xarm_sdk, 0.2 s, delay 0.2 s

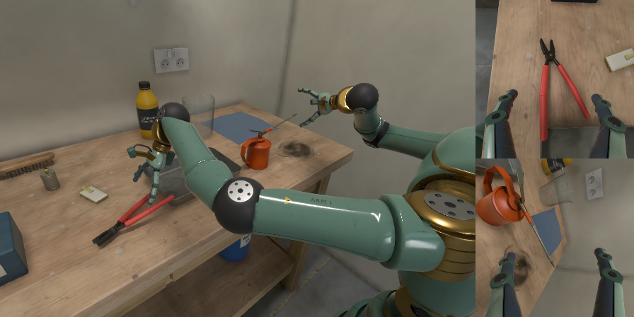R 453 -56 202, 91 1 -42, 41 -19 89, 83, tips 0 -50 97, 0 49 97. L 517 399 85, 3 50 -87, 100 -6 0, 82, tips 0 47 96, 0 -46 97. Camera 56 543 447, 63 -58 -52, -65 -76 5
right.set_servo_cartesian([452.6, -56.4, 202.2, 115.3, -10.4, 85.8])
right.set_gripper_position(850)
right.move_thumb(0.0, -49.9, 96.6)
right.move_index(0.0, 49.2, 96.7)
left.set_servo_cartesian([516.6, 398.7, 85.1, 179.9, -29.9, 86.6])
left.set_gripper_position(842)
left.move_thumb(0.0, 46.9, 96.3)
left.move_index(0.0, -46.3, 97.1)

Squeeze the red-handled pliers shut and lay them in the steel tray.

right.set_servo_cartesian([452.7, -56.7, 202.2, 115.3, -10.4, 85.8])
right.move_thumb(0.0, -49.8, 96.6)
right.move_index(0.0, 48.3, 96.8)
left.set_servo_cartesian([518.1, 408.5, 52.8, 179.9, -29.9, 86.5])
left.set_gripper_position(844)
left.move_thumb(0.0, 46.9, 96.7)
left.move_index(0.0, -46.6, 97.0)
